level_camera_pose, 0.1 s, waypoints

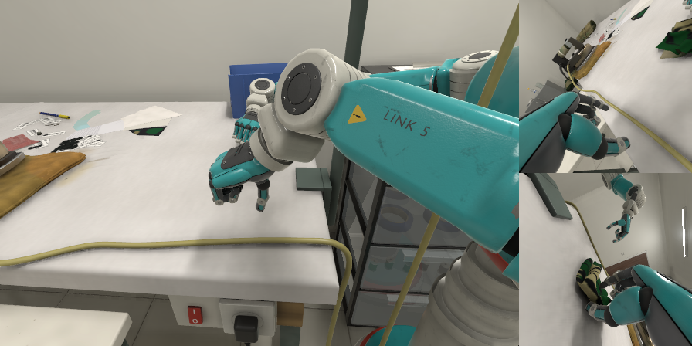R -36 260 501, -29 84 -46, -7 -49 -87, 13, tips 10 15 82, 10 47 83, 4 28 49, -6 26 43, -14 26 40. L -30 195 256, -4 99 15, 96 8 -26, 27, tips 10 -6 82, 10 -56 83, 4 -29 49, -6 -27 44, -14 -25 39. Camera 1058, -2 52 85, 100 3 0
R491565375471584454493451413013t500500500i500500500m500500500r500500500l500500500 L492549314496599515596508474027t500500500i500500500m500500500r500500500l500500500

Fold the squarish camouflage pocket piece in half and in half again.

R491564377471584454493451413013t501499499i500501500m500500499 L492549314496599515596508474026
